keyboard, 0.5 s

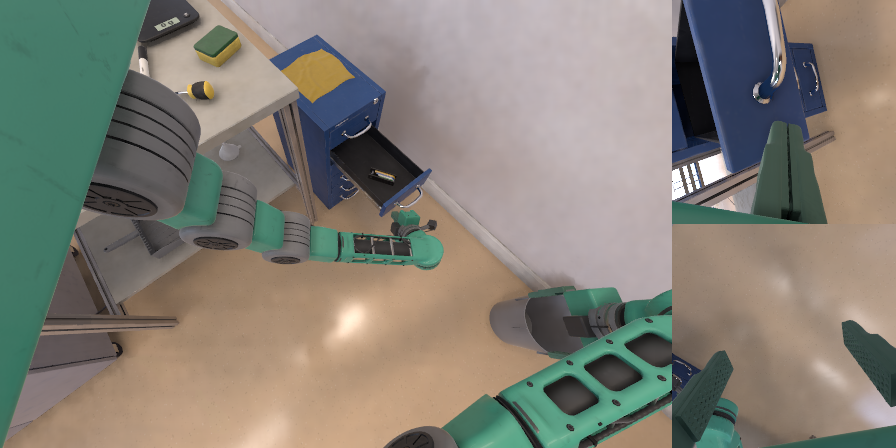R 434 550 -6, 0 100 0, 7 0 -100, 104. L 204 809 356, -17 62 76, -6 77 -64, 0. Base. Camera 846, 0 93 36, 100 0 0

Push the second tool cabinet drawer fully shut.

L> a14 w17
